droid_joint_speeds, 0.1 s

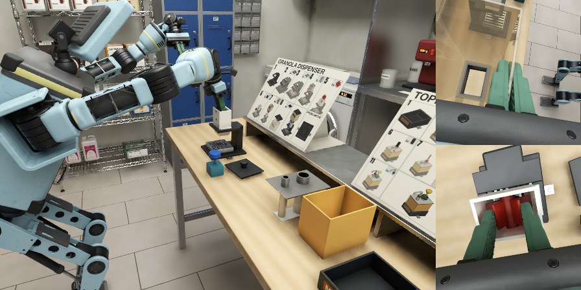R joints 140 10 -99 59 -83 82 48, 680 -67 191, 28 3 -96, 1 -100 -3, 30. L joints 133 33 -50 43 -68 111 -59, 619 269 366, 0 -74 -67, -100 -1 1, 3. Torso joints 330. Base. Camera 240 -1110 542, 34 84 -41, 93 -38 0

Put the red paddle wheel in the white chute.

[-0.04, 0.03, -0.02, 0.05, -0.03, -0.05, 0.03, 1.00, 0.00, 0.00, 0.00, 0.00, 0.00, 0.00, 0.00, 1.00, 0.000, 0.000, 0.000, 0.00]
